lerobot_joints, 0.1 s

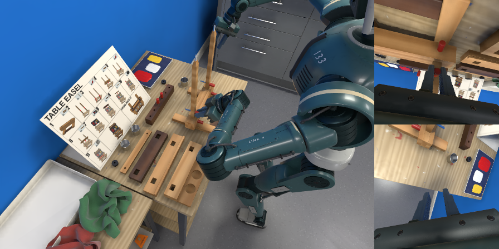R joints 77 66 -87 104 86 -58 -85, 498 -275 174, 30 30 -91, 79 46 41, 28. L joints 62 32 -100 119 12 -86 -81, 440 83 97, 70 2 -72, -2 100 1, 13. Torso joints 423. Base. Camera 248 690 921, 21 -53 -82, -92 -39 1
{"right_j1.pos": 76.6, "right_j2.pos": 66.2, "right_j3.pos": -87.0, "right_j4.pos": 103.8, "right_j5.pos": 86.2, "right_j6.pos": -57.5, "right_j7.pos": -84.8, "right_grip.pos": 25, "left_j1.pos": 61.5, "left_j2.pos": 31.5, "left_j3.pos": -100.4, "left_j4.pos": 118.8, "left_j5.pos": 11.8, "left_j6.pos": -86.1, "left_j7.pos": -81.4, "left_grip.pos": 12, "t1.pos": 423.0, "forward.pos": 0.0, "left.pos": 0.0, "turn_left.pos": 0.0}

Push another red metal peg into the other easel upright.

{"right_j1.pos": 76.6, "right_j2.pos": 66.2, "right_j3.pos": -87.0, "right_j4.pos": 103.8, "right_j5.pos": 86.2, "right_j6.pos": -57.5, "right_j7.pos": -84.8, "right_grip.pos": 25, "left_j1.pos": 61.5, "left_j2.pos": 31.5, "left_j3.pos": -100.4, "left_j4.pos": 118.8, "left_j5.pos": 11.8, "left_j6.pos": -86.1, "left_j7.pos": -81.4, "left_grip.pos": 25, "t1.pos": 423.0, "forward.pos": -0.1, "left.pos": 0.0, "turn_left.pos": 0.0}
